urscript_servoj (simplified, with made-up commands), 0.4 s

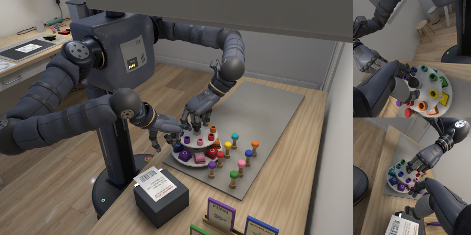R joints 51 69 -42 117 100 -72 -28, 444 -245 948, 0 0 -100, 37 93 0, 32, tips 15 23 124, 24 70 125, 7 71 125, -10 40 66, -21 39 59. L joints 85 9 -84 76 118 -78 -65, 460 -91 935, 0 0 -100, 64 77 0, 41, tips 15 -20 124, 24 -75 125, 7 -75 125, -10 -40 63, -22 -40 56. Torso joints 632. Base. Camera 838 -717 1479, -49 66 -58, 82 57 -4
right: servoj([0.8965, 1.2113, -0.7348, 2.0394, 1.7467, -1.2635, -0.4809])
right: rq_move(170)
right: set_thumb([0.015, 0.023, 0.124])
right: set_index([0.024, 0.070, 0.125])
right: set_middle([0.007, 0.071, 0.125])
right: set_ring([-0.010, 0.040, 0.066])
right: set_little([-0.021, 0.039, 0.059])
left: servoj([1.4904, 0.1565, -1.4600, 1.3282, 2.0543, -1.3578, -1.1429])
left: rq_move(147)
left: set_thumb([0.015, -0.020, 0.124])
left: set_index([0.024, -0.075, 0.125])
left: set_middle([0.007, -0.075, 0.125])
left: set_ring([-0.010, -0.040, 0.063])
left: set_little([-0.022, -0.040, 0.056])
set_torso([0.632])
set_base([0.000, 0.000, 0.0000])

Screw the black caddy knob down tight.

right: servoj([0.8972, 1.2109, -0.7350, 2.0400, 1.7460, -1.2639, -0.4797])
right: rq_move(169)
right: set_thumb([0.015, 0.023, 0.125])
right: set_middle([0.007, 0.071, 0.126])
left: servoj([1.4903, 0.1752, -1.4625, 1.3621, 2.0396, -1.3205, -1.0854])
left: rq_move(148)
left: set_ring([-0.010, -0.040, 0.066])
left: set_little([-0.022, -0.040, 0.058])
set_base([0.000, 0.000, 0.0001])
